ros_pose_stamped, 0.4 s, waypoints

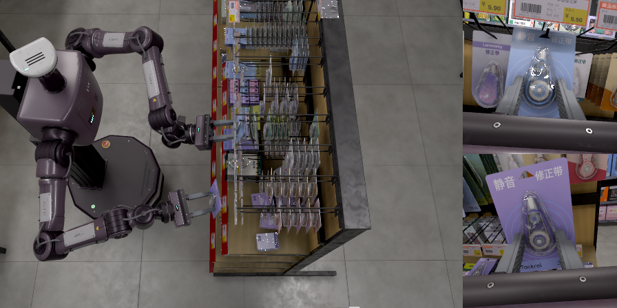R 613 -358 1216, 92 35 -18, 33 -94 -11, 40. L 668 -126 1277, 95 6 31, 6 -100 3, 40. Base. Camera 689 -689 2490, -1 37 -93, 100 8 2
right_pose: {position: {x: 0.6134, y: -0.3577, z: 1.2158}, orientation: {x: -0.762, y: -0.095, z: -0.622, w: 0.151}}
right_gripper: {position: 0.0398}
left_pose: {position: {x: 0.6677, y: -0.1264, z: 1.2768}, orientation: {x: -0.587, y: -0.029, z: -0.809, w: 0.014}}
left_gripper: {position: 0.0405}
base: {forward: 0.0000, left: 0.0000, turn_left: 0.000}

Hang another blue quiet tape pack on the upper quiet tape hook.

right_pose: {position: {x: 0.6133, y: -0.3571, z: 1.2162}, orientation: {x: -0.759, y: -0.093, z: -0.626, w: 0.151}}
right_gripper: {position: 0.0333}
left_pose: {position: {x: 0.6834, y: -0.1244, z: 1.2728}, orientation: {x: -0.547, y: -0.032, z: -0.836, w: 0.025}}
left_gripper: {position: 0.0329}
base: {forward: -0.0002, left: -0.0001, turn_left: 0.000}
